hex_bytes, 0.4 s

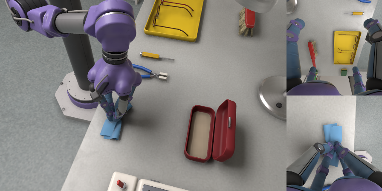R -83 596 370, -8 96 -27, -47 20 86, 2, tips 0 -9 181, 10 1 183, 4 12 182, -11 -1 184. L 192 324 685, 0 100 0, -85 0 -53, 195, tips 0 110 179, 110 0 179, 0 -110 179, -110 0 179. Camera 622, 0 81 59, 100 0 0

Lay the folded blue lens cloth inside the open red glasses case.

8157D6768800800800FFF8008008008008008008008008008008008008007FF800800800800000800800800800800800800800800800800800
